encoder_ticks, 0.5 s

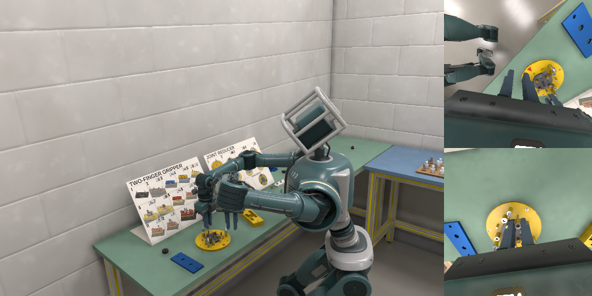R joints 87 7 -89 72 -93 90 89, 503 16 65, 0 0 -100, -40 -92 0, 12. L joints 116 34 -111 119 106 -75 -12, 370 107 119, 0 0 -100, 100 -1 0, 19. Torso joints 314. Base. Camera 63 1309 861, 25 -92 -31, -97 -24 -6
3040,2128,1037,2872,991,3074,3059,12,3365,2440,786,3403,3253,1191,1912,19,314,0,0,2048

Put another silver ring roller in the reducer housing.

3012,2127,1020,2868,969,3044,3058,0,3365,2440,786,3403,3253,1191,1912,19,314,0,0,2048
